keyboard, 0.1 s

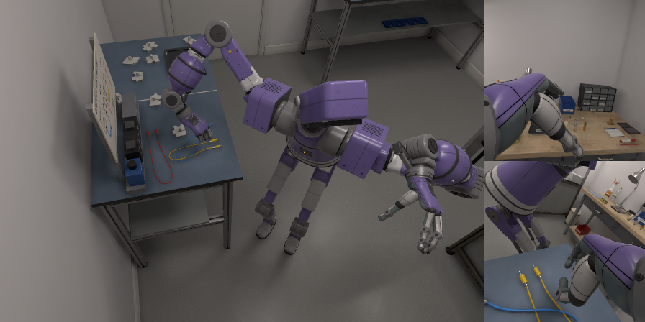R -121 1063 882, 8 99 12, 81 0 -58, 11, tips 17 29 106, 17 65 108, 7 43 74, -10 40 66. L 413 719 317, -54 61 -58, -41 41 82, 96, tips 15 12 123, 21 -106 124, 4 -106 125, -13 -107 122. Base. Camera 1172, 3 81 58, 100 -4 0

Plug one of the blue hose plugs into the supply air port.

R> d6 r1 w25 i3 q2 l2
